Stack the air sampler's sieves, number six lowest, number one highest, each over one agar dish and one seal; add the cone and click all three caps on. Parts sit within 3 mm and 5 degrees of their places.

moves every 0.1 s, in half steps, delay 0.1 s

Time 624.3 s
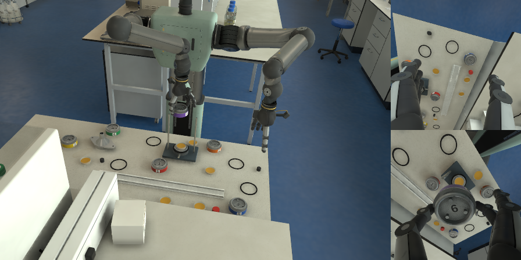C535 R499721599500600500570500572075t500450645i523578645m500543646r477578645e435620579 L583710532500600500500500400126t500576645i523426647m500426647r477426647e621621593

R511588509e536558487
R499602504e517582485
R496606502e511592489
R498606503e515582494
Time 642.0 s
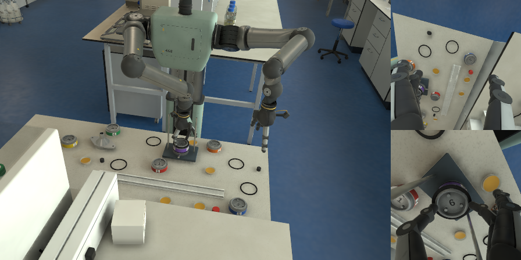C535 R502769601501600501569498572061t500455645i523578645m500533646r477579645e444657577 L582710532500600500500500400126t500576645i523406636m500426647r477406636e621622593

Li500492493r500492493
hold
hold
Rt500505500i500506497m500494499r500506497
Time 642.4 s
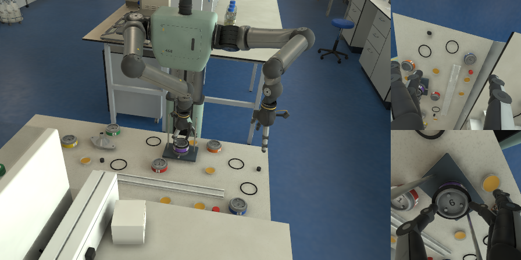C535 R502769601501600501569498572061t500455645i523578645m500533646r477579645e444657577 L582710532500600500500500400126t500576645i523398630m500426647r477398630e621622593

R499498502t500499500i500514492m500506500r500516490 L496500502500498500500t500498500m500502500
Rt500495500i500523485m500515500r500517489 L484514498500490500500t500495500m500505500
R499496502t500494500m500516500r500513491 L470530489500480500500t500492500m500508500
R499476502t500494500i500512491m500511500r500511491 L461542485500472500500t500490500m500510500
